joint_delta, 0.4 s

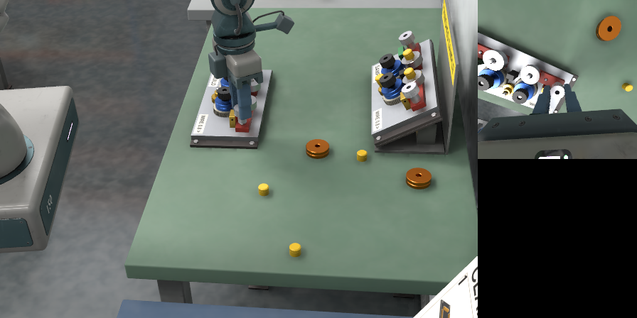R joints -28 29 -12 119 11 32 -12, 476 139 61, 1 0 -100, 35 -94 0, 24. Torso joints 574. Base. Camera 502 -984 790, -3 80 -60, 100 -2 -7

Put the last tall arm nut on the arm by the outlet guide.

R392520365499629520902492 B500500500
